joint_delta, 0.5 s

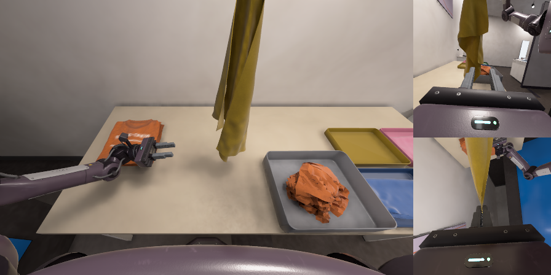R joints 133 49 -80 87 -65 47 94, 488 -86 706, 27 82 -50, -95 31 0, 2. L joints 61 60 -109 87 45 68 86, 451 136 241, -3 -98 19, -100 4 1, 33. Torso joints 786. Base. Head 0 50. Camera 132 0 698, 64 0 -77, 0 -100 0

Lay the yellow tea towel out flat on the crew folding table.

R509474481447485579428498 L447419555448507529519504 B500500500
